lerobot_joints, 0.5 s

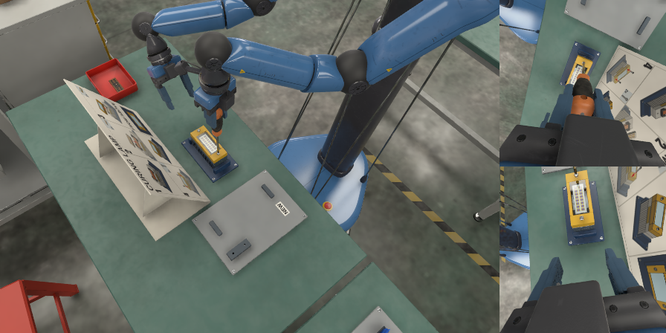R joints 26 21 67 32 -103 -113, 512 -296 952, 0 57 -82, 100 0 0, 68. L joints -35 34 76 0 -110 136, 523 -100 1078, -1 0 -100, 98 19 -1, 31. Torso joints 845. Base. Camera 844 347 1824, -35 -34 -88, -76 65 5
{"right_j1.pos": 25.8, "right_j2.pos": 20.8, "right_j3.pos": 67.2, "right_j4.pos": 32.0, "right_j5.pos": -102.7, "right_j6.pos": -112.6, "right_grip.pos": 72, "left_j1.pos": -35.3, "left_j2.pos": 33.9, "left_j3.pos": 76.0, "left_j4.pos": 0.4, "left_j5.pos": -110.0, "left_j6.pos": 136.1, "left_grip.pos": 33, "t1.pos": 844.8, "forward.pos": 0.0, "left.pos": 0.0, "turn_left.pos": 0.0}

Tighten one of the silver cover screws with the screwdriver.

{"right_j1.pos": 25.8, "right_j2.pos": 20.9, "right_j3.pos": 67.0, "right_j4.pos": 32.0, "right_j5.pos": -102.6, "right_j6.pos": -112.6, "right_grip.pos": 72, "left_j1.pos": -35.2, "left_j2.pos": 33.7, "left_j3.pos": 75.2, "left_j4.pos": 0.4, "left_j5.pos": -109.0, "left_j6.pos": 136.0, "left_grip.pos": 0, "t1.pos": 844.8, "forward.pos": 0.1, "left.pos": -0.1, "turn_left.pos": 0.0}
